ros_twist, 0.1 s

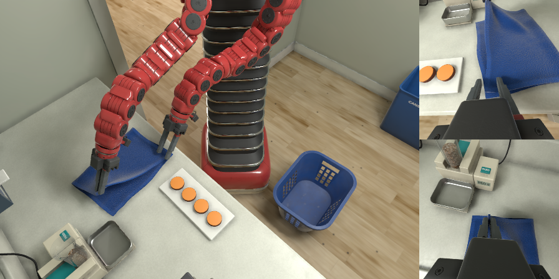R 691 -474 999, 45 -33 -83, -60 -80 0, 5. L 521 -296 942, 52 -42 -74, -68 -73 -5, 33. Camera 1108 -83 1846, -58 -4 -81, -1 100 -5

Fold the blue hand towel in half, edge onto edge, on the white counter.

right_twist: {linear: {x: 0.000, y: 0.000, z: 0.000}, angular: {x: 0.00, y: 0.00, z: 0.00}}
right_gripper: {position: 0.000}
left_twist: {linear: {x: -0.001, y: -0.001, z: -0.006}, angular: {x: 0.00, y: 0.00, z: 0.00}}
left_gripper: {position: 0.033}
